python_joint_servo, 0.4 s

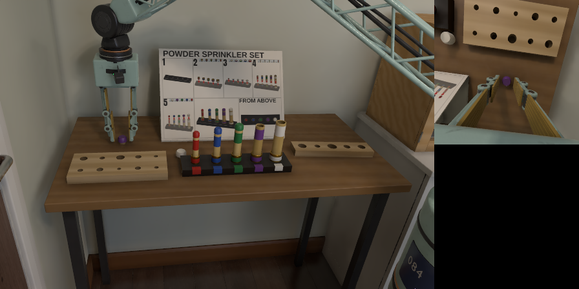R joints 32 55 67 0 59 58, 860 -520 840, 0 0 -100, 100 0 0, 43. Torso joints 20. Base. Camera 766 509 1368, -18 -86 -48, -98 17 6
arm.servo_j([0.560, 0.956, 1.167, 0.001, 1.021, 1.008])
arm.gripper.move(0.043)
torso.move(0.020)
base.move(0.000, 0.000, 0.000)

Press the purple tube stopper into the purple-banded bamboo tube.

arm.servo_j([0.561, 0.958, 1.169, 0.001, 1.017, 1.007])
arm.gripper.move(0.003)
